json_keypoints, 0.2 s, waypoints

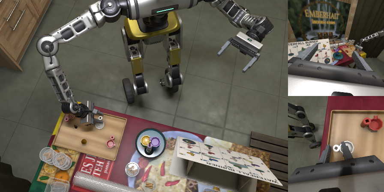R 363 -391 754, 11 52 -85, 98 -21 0, 34. L 398 200 1128, 52 -84 -13, -85 -51 -13, 110. Camera 821 -287 2070, -36 10 -93, 26 97 0
{"right": {"points": [350.5, -453.4, 856.1, 336.7, -385.8, 754.3, 389.9, -397.1, 754.1]}, "left": {"points": [335.3, 300.7, 1142.7, 342.9, 166.5, 1119.0, 453.5, 232.8, 1136.2]}}

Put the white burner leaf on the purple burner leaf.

{"right": {"points": [349.6, -453.3, 856.2, 353.4, -389.2, 754.3, 373.3, -393.5, 754.3]}, "left": {"points": [335.3, 300.4, 1142.7, 343.0, 166.2, 1119.1, 453.5, 232.5, 1136.3]}}
